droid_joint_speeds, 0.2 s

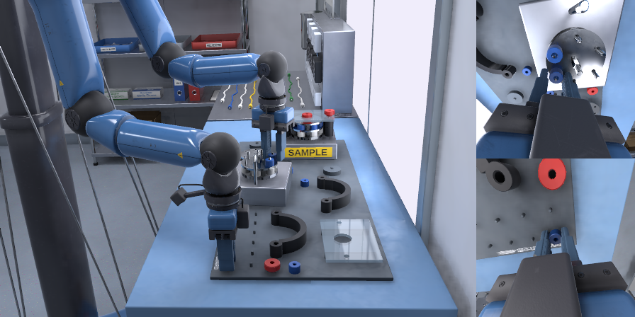R joints 27 2 87 0 -90 -26, 409 -384 22, 0 0 -100, -2 -100 0, 21. L joints -30 21 76 0 -97 -85, 501 -24 101, 0 0 -100, -91 42 0, 27. Torso joints 831. Base. Camera 509 -1213 560, -8 93 -37, 100 6 -5

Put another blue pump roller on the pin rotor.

[0.00, 0.00, 0.01, 0.00, -0.01, 0.00, 0.84, 0.00, 0.00, 0.01, 0.00, -0.01, 0.00, 0.62, 0.000, 0.000, 0.000, 0.00]
